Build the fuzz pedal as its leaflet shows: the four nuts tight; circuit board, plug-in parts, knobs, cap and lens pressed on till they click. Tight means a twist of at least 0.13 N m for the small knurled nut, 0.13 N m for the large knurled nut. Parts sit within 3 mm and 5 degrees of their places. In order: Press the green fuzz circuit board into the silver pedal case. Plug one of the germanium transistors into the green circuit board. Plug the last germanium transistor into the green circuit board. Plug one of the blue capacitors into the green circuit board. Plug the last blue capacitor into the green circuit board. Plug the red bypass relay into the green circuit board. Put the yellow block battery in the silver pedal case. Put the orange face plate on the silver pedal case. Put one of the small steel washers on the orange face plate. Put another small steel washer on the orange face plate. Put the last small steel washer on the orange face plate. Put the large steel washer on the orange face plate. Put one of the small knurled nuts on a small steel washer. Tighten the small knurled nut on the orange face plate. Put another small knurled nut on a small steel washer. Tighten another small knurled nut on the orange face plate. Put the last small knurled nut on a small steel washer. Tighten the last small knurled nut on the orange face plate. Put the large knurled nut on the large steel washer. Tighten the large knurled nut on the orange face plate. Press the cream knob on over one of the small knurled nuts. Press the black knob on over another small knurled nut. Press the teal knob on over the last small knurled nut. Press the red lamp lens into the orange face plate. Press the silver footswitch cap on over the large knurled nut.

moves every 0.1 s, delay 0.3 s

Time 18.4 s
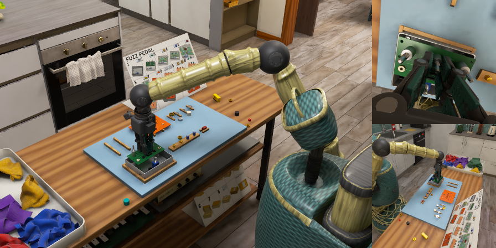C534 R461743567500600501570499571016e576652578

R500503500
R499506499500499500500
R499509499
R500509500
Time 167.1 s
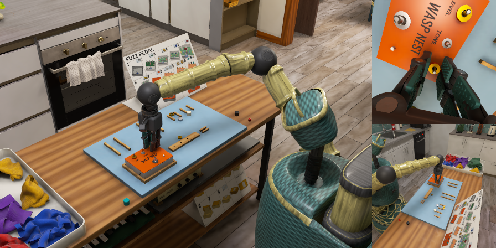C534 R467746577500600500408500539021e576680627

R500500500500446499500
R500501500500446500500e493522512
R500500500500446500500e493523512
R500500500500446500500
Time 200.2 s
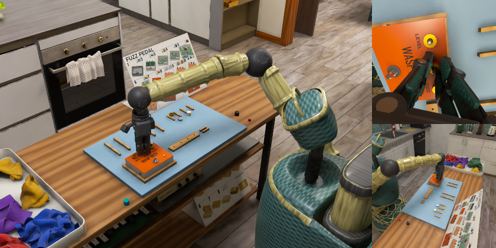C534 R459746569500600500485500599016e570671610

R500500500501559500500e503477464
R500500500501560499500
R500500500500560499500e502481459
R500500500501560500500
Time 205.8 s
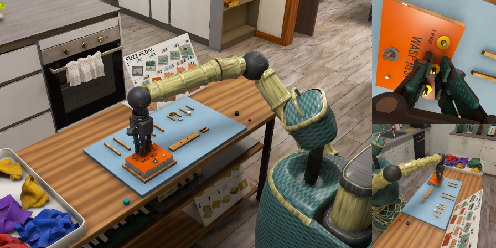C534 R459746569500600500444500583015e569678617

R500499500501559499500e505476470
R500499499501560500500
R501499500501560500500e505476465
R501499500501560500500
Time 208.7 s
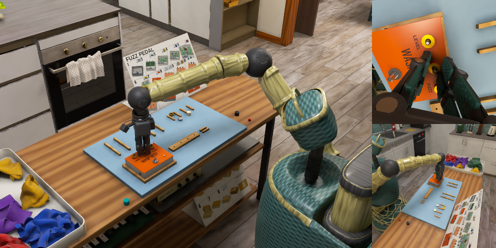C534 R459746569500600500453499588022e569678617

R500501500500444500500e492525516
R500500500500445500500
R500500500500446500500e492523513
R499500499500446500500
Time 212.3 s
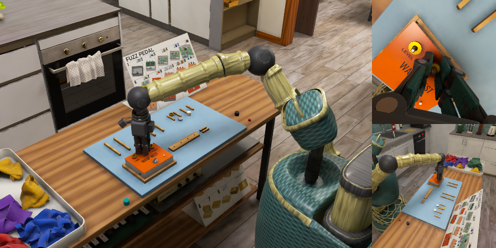C534 R459746569500600499541501591015e572665602

R500499500501560500500e502481457
R500499500501560500500
R500499500501544500500
R500499500501520500500
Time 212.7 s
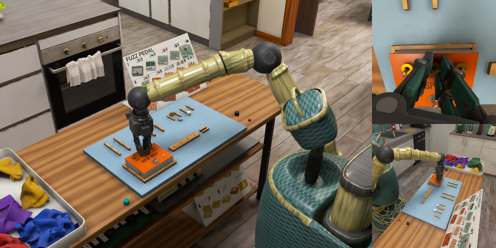C534 R458746569500600499597500524015e573656585

hold
R500499500500500500500
R500499500500500500515
R500499500500499500506
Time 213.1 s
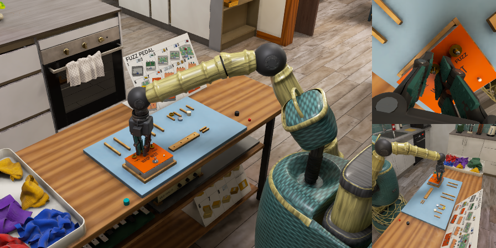C534 R458746569500600500596500473015e573653576

R500499500500498500500
R500500500500483500500e500505517
R500500500500460500500
R500501501500445500500e499516542
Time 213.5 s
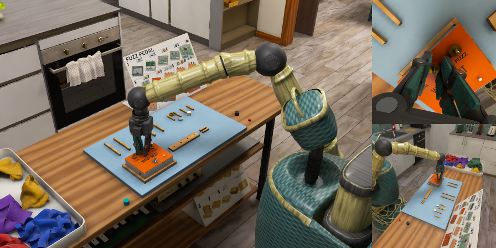C534 R458746569500600500597500474021e573653576

R500500499500440500500
R500500499500441500500e497520541
R500500499500440499500
R500501500500440499500e494524536
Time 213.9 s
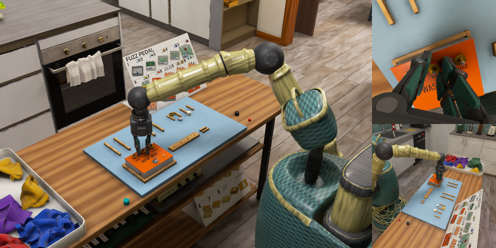C534 R458746569500600500597500524021e573657587

R500501500500441500500
R500500500500442500500e495525532
R500500500500443500500
R500501500500443500500e493526525
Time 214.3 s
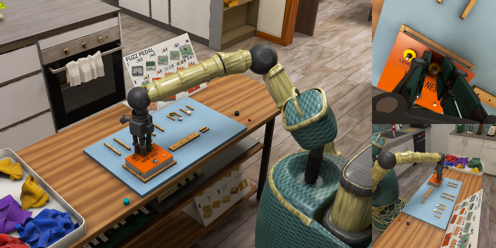C534 R458746569500600500532500595021e571668607

R500500500500443500500
R500500500500443499500e492526521
R500500499500443499500
R500501500500444500500e492525517
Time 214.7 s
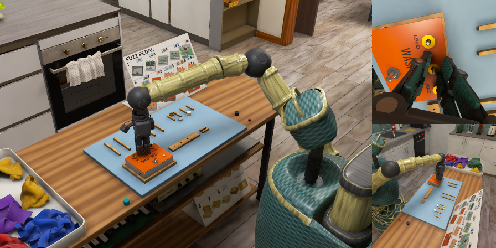C534 R459746569500600500449499586021e568679618

R500500500500445500500
R500500500500446500500e493523513
R500500499500446500500
R500501499500446500500e492523511
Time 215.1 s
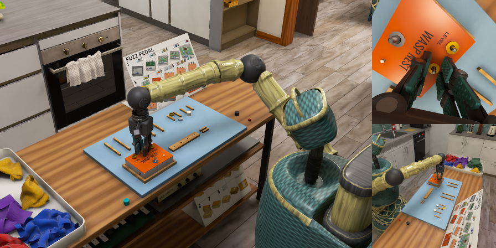C534 R459746569500600500402500519021e565689625

R500501499500446500500
R500501500500446499500e492521508
R500500500500446500500e492521508
R500500499500445500500e493520507
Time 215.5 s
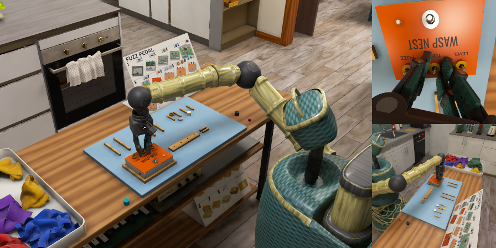C534 R458746569499600500418500442021e562698630

R500500500500446500500e493518505
R500500499500446500500e493518504
R500500500500454500488
R500500500501473500500
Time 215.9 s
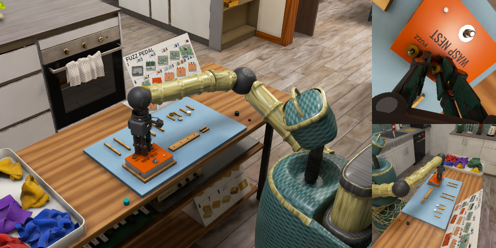C534 R459746569500600500486500401021e559707633

R501500500501498500500e499502500
R501500500500527500500e502495499
R500500500500546500500
R500500500500553500500e506482495
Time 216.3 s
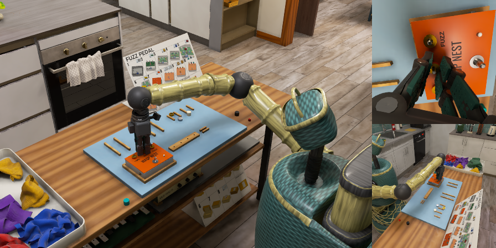C534 R458746569500600500538500407015e558710634

R500499500500555500500
R500499500500555500500e507481494
R500499500500555500500
R500499500500555500500e507480492
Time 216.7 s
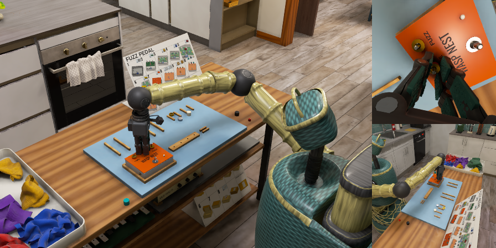C534 R458746569500600500474500404015e560704632

R500499500501555500500
R500499500500555500500e507478489
R501499500500555500500e506479489
R501499500500554500500
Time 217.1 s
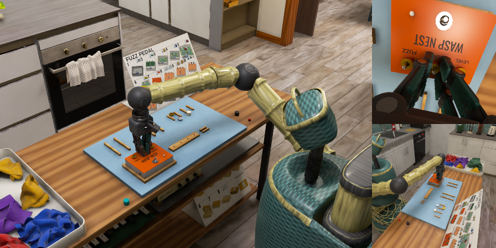C534 R458746569500600500412500453015e563695628

R501499500501554500500e506477485
R500499499501555499500
R500499500500556500500e506476481
R500499500500556500500
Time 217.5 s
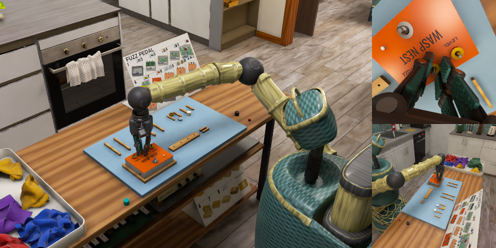C534 R459746569500600500405500532015e566686623

R500499500500557500500e507475478
R500499500501557500500
R500499500501559500500e506475473
R500499500501560500500
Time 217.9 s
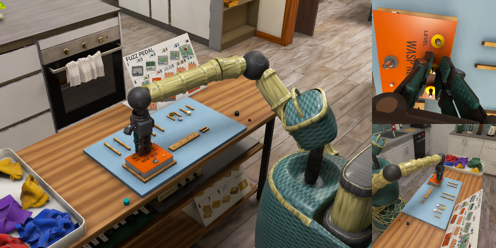C534 R459746569500600500451500587015e569678617

R500499500500560500500e505476468
R500499500500560500500
R500499500500560500500e503478462
R500499500501560499500
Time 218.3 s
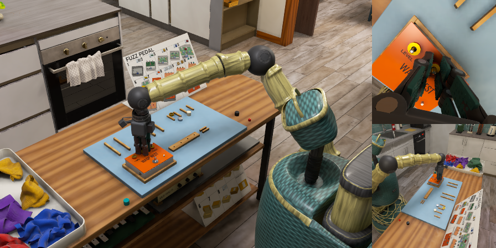C534 R459746569500600500545500589015e572665603

R500499500501561499500e501481457
R500499499501559500500
R500499500501541501500
R500499500501518500500
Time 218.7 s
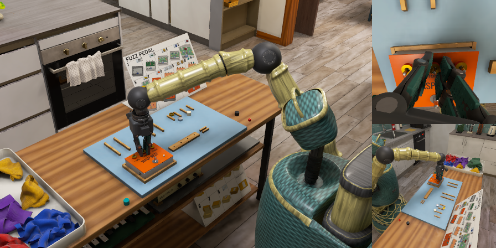C534 R458746569501600499598499522016e573656586

R500499500500505500500
hold
R500499500500501500514
R500499500500501500507
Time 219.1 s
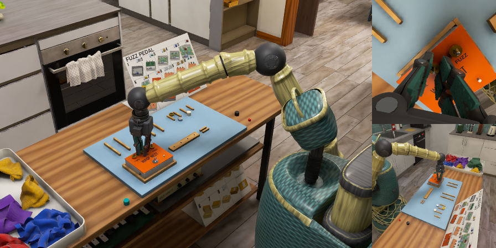C534 R458746569500600500597500475015e573653577

hold
hold
R500499500
R500490500e503499502
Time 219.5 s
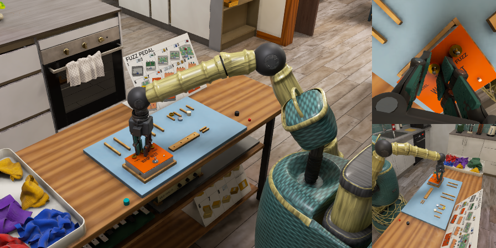C534 R458746569500600500597500475023e573653577

R501479500e506497502
R504470509500501500500e510495504
R507469521500502500509
R513482539500505500500
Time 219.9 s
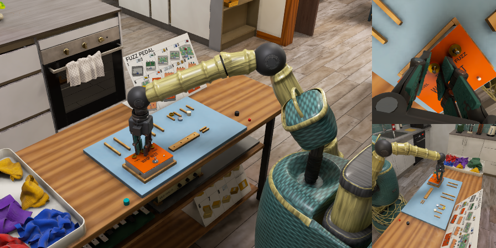C534 R458743569500600500597500474022e575652578

R517499553500508500500e517498523
R519510561500509500500e515501528
R519513563500510499500e514502527
R520513562500512500500e513503525
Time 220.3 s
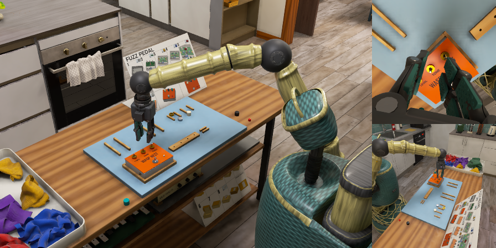C534 R461733578500600500595500470031e579650581

R520513561500513500500e513504523
R520513562501512500500e511505523
R520512562501512500500e510506523
R520511561501512500500e509507522
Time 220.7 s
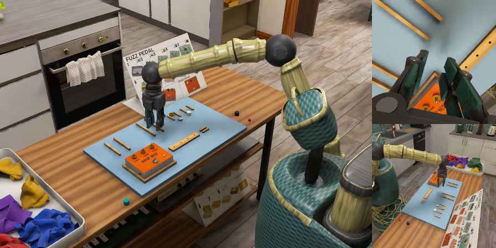C534 R471739608500600499588500453031e587652596

R519510558501511500500e508508521
R517509552501509500500e506508520
R515509546501507500500e505508518
R512507538501505500500
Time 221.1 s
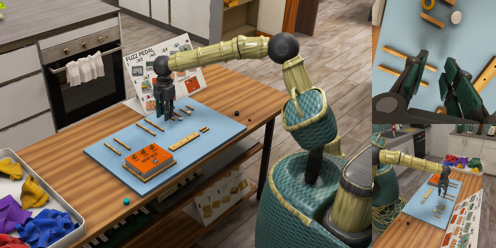C534 R478744632500600499580500440031e591654603

R509506530500503500500
R506507519500502500500
R504509511
R501506504
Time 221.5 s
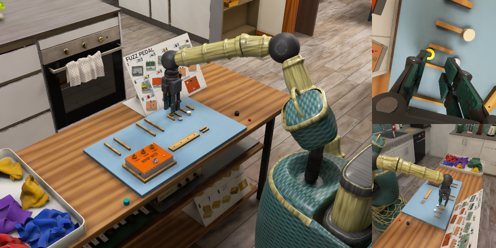C534 R485748654500600500573500431031e593658613

R500502501501500499500
R500500499
R500500499
hold
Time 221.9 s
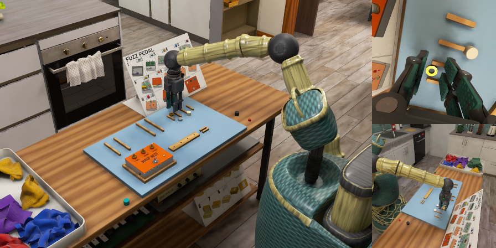C534 R486751658500600499572500430031e593659614

R500503499
R500508499
R500511499
R500511500
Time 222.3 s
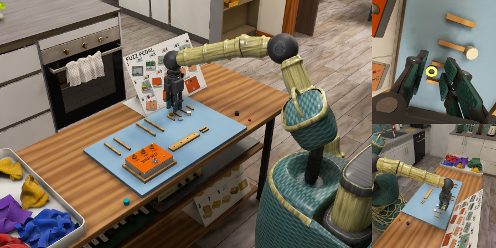C534 R486751658500600500572500430031e593659614

R500509499e501503505
R500508499e501502505
R500505500e500501502
R500502500
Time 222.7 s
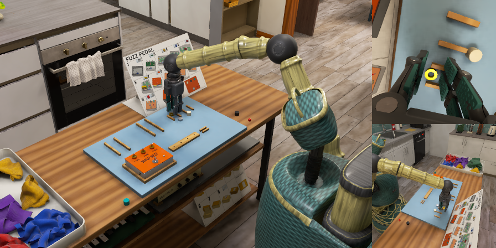C534 R486756658500600500572500430031e592660615

hold
hold
hold
R500499499500500500469
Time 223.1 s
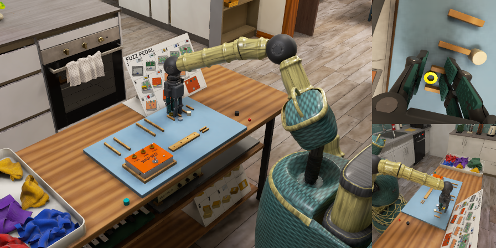C534 R486758658500600500572500430031e592661616

hold
hold
hold
hold
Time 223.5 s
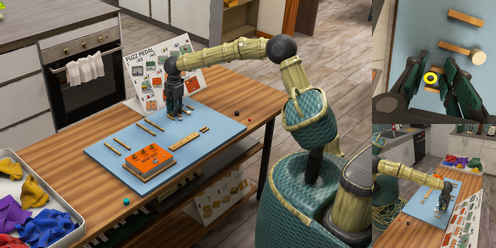C534 R486757658500600500572500430023e592661616

hold
R500487500
R499475496500497500500
R498474477500483500500
R496484458500467500500e513493499
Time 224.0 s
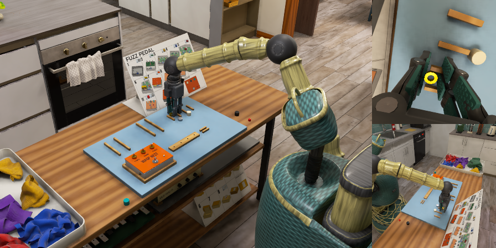C534 R486756658500600500572500430023e592660615

R495491449500455500500e514497505
R495493449499449500500e513501510
R495495452499447500500e510505513
R495495455499446500500e507508515
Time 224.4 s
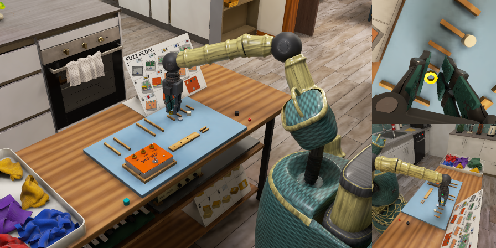C534 R485748643500600501594500467023e597657614

R496495458499445500500e504511517
R496495460499446499500e501512517
R496496461500447499500e498513516
R495496461500447500500e496514515
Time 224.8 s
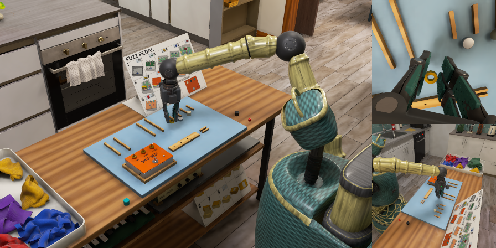C534 R483745623500600501589500545023e601660620

R496496462499447500500e493515515
R496496462499446500500e491516514
R496496463499447500500e489516512
R495496463500447500500e486517511
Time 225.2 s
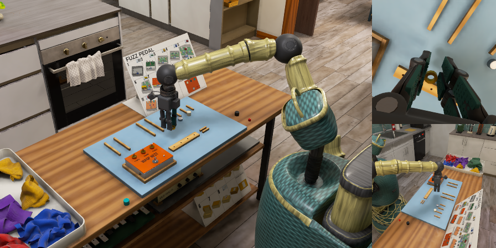C534 R482743606500600501530499595023e599665626

R495496463500446499500e483517509
R496496462500447499500e482517507
R496495461499446500500e481517506
R497495460499446500500e479516504
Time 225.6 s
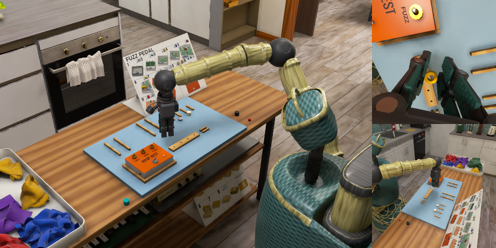C534 R480741591500600501452499588023e593672630

R496495457500446500500e475516500
R495496454500447500500e472516497
R495495453500450499500e471515493
R495495454499454500500e471513490
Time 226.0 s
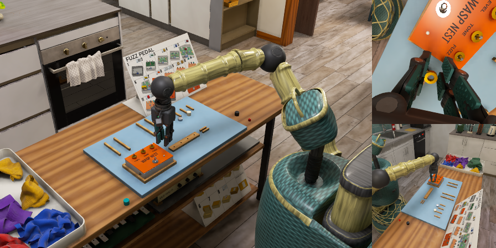C534 R479739573500600501404499526023e584679631

R496497458499463500500e475511489
R497499467500473500500e479508490
R498505480500485500500
R499509490499493500500
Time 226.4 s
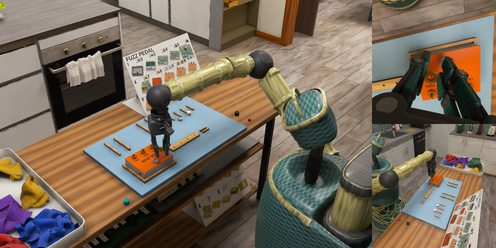C534 R477737554500600500408500460023e572684627

R500507497499497500500
hold
R500500500
hold
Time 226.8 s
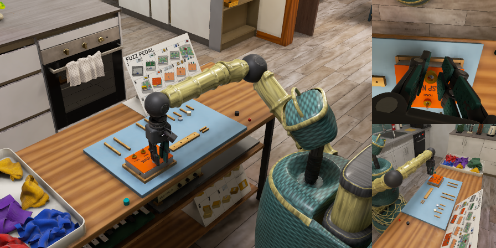C534 R476740548500600500415500447023e568686626

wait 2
R498500505
R495500510
R495500510
R496500507
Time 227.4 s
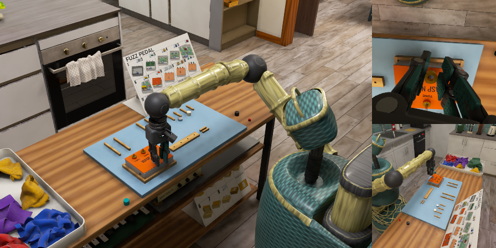C534 R476740549500600500416500446023e568687626

R498502504
R499505501
R500508500
R500510499e497506502
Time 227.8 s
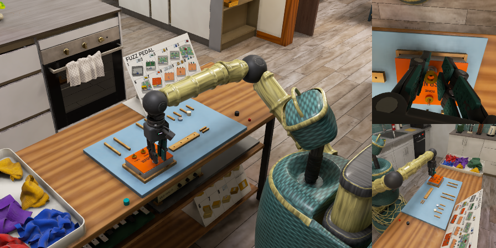C534 R474740552500600500416500446023e568687627

R500510500e497507503
R500509500
R500505499
hold
